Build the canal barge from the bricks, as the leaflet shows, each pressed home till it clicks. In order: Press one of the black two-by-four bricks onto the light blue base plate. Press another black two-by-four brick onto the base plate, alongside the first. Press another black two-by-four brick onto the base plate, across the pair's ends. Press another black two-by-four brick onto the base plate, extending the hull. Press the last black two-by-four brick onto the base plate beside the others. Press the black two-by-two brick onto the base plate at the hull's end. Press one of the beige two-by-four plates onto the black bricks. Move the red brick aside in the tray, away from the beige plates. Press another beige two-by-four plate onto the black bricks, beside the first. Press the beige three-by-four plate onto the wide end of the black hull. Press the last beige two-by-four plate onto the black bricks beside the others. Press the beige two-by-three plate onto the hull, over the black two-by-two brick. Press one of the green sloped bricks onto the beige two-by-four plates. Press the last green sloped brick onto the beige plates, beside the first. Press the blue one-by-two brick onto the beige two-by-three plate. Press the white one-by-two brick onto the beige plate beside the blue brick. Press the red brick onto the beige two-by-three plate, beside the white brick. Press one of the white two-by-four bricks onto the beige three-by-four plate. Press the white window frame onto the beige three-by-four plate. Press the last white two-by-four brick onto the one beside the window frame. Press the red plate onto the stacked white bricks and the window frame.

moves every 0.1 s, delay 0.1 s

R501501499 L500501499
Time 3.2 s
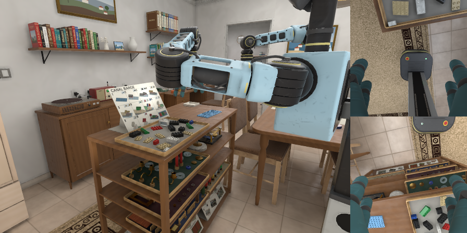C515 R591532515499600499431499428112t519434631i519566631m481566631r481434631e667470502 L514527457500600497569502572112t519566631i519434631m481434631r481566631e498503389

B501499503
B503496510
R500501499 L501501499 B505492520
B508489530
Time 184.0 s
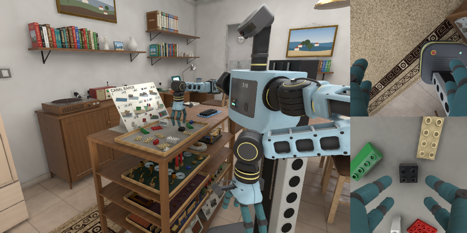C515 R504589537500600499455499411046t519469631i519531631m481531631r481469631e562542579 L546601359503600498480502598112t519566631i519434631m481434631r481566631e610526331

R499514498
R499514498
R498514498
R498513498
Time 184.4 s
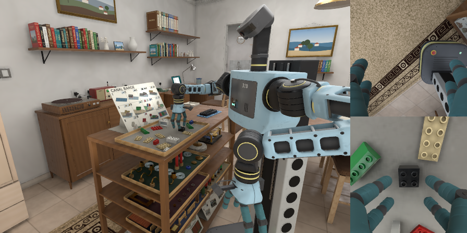C515 R504593537500600499455499411046t519469631i519531631m481531631r481469631e563544579 L546601359503600498480502598112t519566631i519434631m481434631r481566631e610527331

R498511498
R498508498
hold
hold
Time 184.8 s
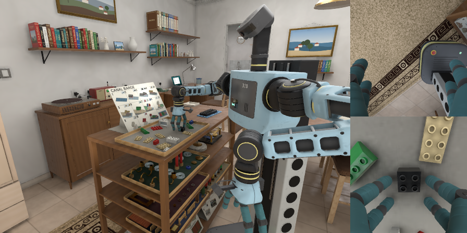C515 R504597537500600499455499411046t519469631i519531631m481531631r481469631e563545579 L546601359503600498480502598112t519566631i519434631m481434631r481566631e610527331

hold
hold
Rt500511500i500488500m500488500r500511500
Rt500506499i500491498m500491498r500509498
Rt500503500i500496500m500496500r500504500
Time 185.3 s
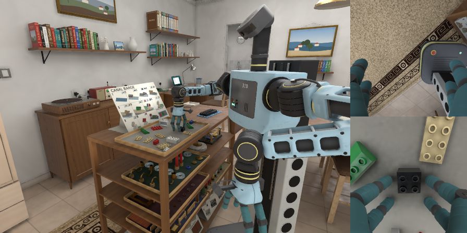C515 R504597537500600499455499411042t519471631i519530631m481530631r481471631e563545579 L546601359503600498480502598112t519566631i519434631m481434631r481566631e610527331

Rt500505500i500495500m500495500r500505500
Rt500508498i500489497m500488497r500511497
Rt500504500i500496500m500496500r500504500
Rt500506498i500490497m500492497r500508497
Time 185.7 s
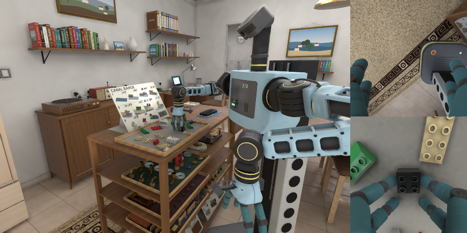C515 R504597537500600499455499411028t519478631i519522631m481521631r481480631e563545579 L546601359503600498480502598112t519566631i519434631m481434631r481566631e610527331

Rt500513496i500479493m500485494r500516494
Rt500517494i500474489m500479491r500521491
Rt500514495i500477491m500486494r500514494
Ri500479492m500495498r500505498
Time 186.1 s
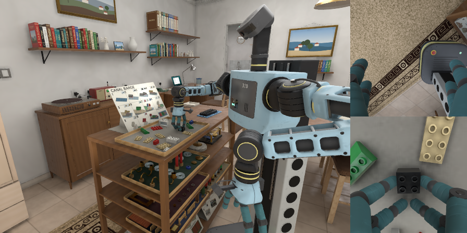C515 R504597537500600499455499411026t519479631i519521631m481507626r481494626e563545579 L546601359503600498480502598112t519566631i519434631m481434631r481566631e610527331

Rt500511497i500483494m500499500r500501500
Rt500509498i500486496m500502501r500498501
Rt500507499i500488497m500503502r500497502
Ri500489497m500504502r500496502
Rt500505499i500491498m500505502r500495502
R498500498t500504499i500493498m500506502r500494502
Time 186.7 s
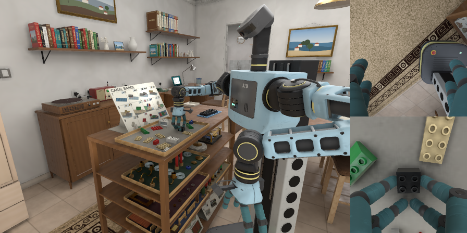C515 R504597537500600499455499411027t519479631i519522631m481510628r481491628e563545579 L546601359503600498480502598112t519566631i519434631m481434631r481566631e610527331

Ri500494499m500506502r500494502
R499499498t500503499i500495498m500505501r500495501
R499497498
R499493498t500504499i500493498m500501500r500499500
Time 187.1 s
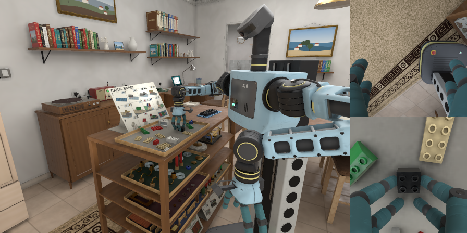C515 R504596537500600499455499411028t519478631i519522631m481516630r481484630e563545579 L546601359503600498480502598112t519566631i519434631m481434631r481566631e610527331

R499489498t500506498i500490497m500496499r500504499
R500485499t500508498i500486497m500493498r500507498
R502481503t500509498i500486496m500492498r500507498
R505479509500501500500t500508498i500487496m500495498
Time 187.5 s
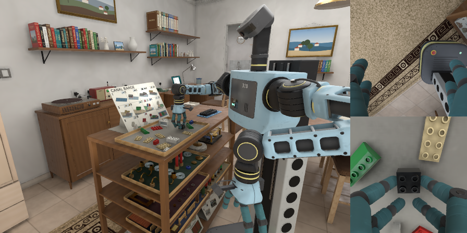C515 R504593537500600499455499411027t519479631i519522631m481512629r481488629e563545579 L546601359503600498480502598112t519566631i519434631m481434631r481566631e610527331

R509480515500503500500t500507498i500489497m500499500r500501500
R513482522501506500500t500505499i500491498m500503501r500497501
R518486529501508500500t500504499i500493498m500506502r500495502
R522490535501511499500t500503499i500494498m500507502r500494502
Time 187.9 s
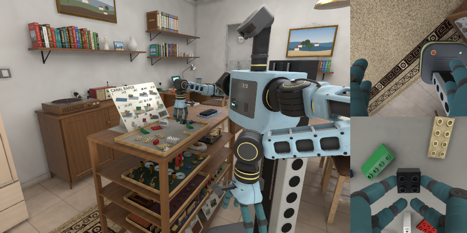C515 R508586543499600499452499413027t519479631i519522631m481511628r481490628e568549578 L546601359503600498480502598112t519566631i519434631m481434631r481566631e610527331

R525493540501513499500i500495499r500494502
R527494542501516499500t500503499m500504501r500496501
R528495544501519499500t500505499i500493498m500499500r500500499e545514481
R528495545501521499500t500506499i500490497m500496499r500504499
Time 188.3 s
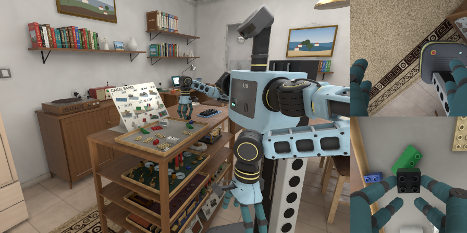C515 R516583557499600499438498422028t519478631i519522631m481516630r481484630e583557573 L546601359503600498480502598112t519566631i519434631m481434631r481566631e610527331

R529496546501523499500t500507498i500488496m500495498r500505498e541502483
R530498547501524499500
R530499547501524499500t500506498i500490497m500499499r500501499e536498484
R531499546501524499500t500505499i500491498m500501501
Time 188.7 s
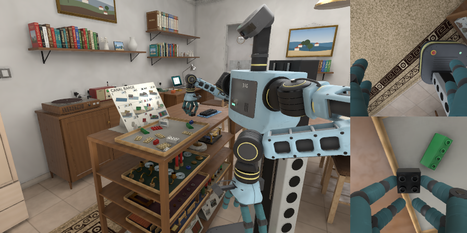C515 R525582570499600499422498437027t519479631i519522631m481512628r481488629e591557569 L546601359503600498480502598112t519566631i519434631m481434631r481566631e610526331

R531499546501525499500r500499501
R531500545501525499500e523497487
R530500545501525500500
R530500545501525500500i500492498r500499500
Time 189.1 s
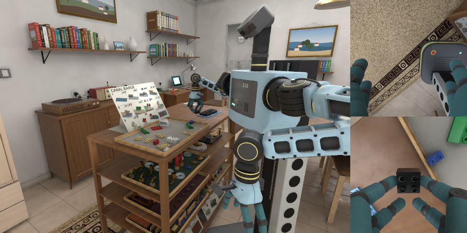C515 R534581585499600498409498459027t519478631i519522631m481513629r481487629e599557565 L546601359503600498480502598112t519566631i519434631m481434631r481566631e610526331

R531500545501525500500t500504499i500493498m500501500r500498500
R531500545501525499500i500494498m500502500
R532500545501525499500m500503500r500497500
R532499545501524499500m500502500
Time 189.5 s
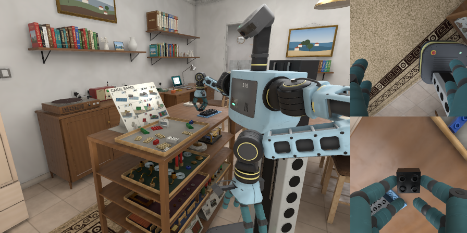C515 R545581601499600499401498488028t519478631i519522631m481515630r481485629e603556563 L546601359503600498480502598112t519566631i519434631m481434631r481566631e609526331

R532499545501524500500t500505499i500492498m500499500r500501500
R532499546502525500500t500506498i500489497m500496499r500504499
R532499546502525499500t500507498i500488497m500495499r500506499
R532498545501525499500r500504499
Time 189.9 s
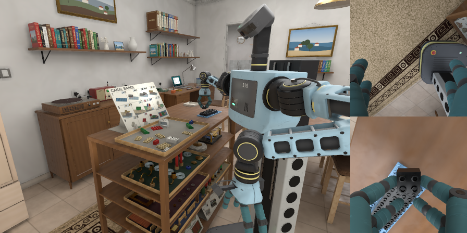C515 R554581614498600499401498511027t519479631i519522631m481514629r481486629e603555563 L546601359503600498480502598112t519566631i519434631m481434631r481566631e609526331

R532499543501525499500i500489497m500499500r500502500
R533500543501524499500t500505498i500491497m500501500r500499500
R533501543502523499500t500504499i500492498m500503501r500497501e486491513
R534501543502522499500i500494498m500504501r500496501e481492516
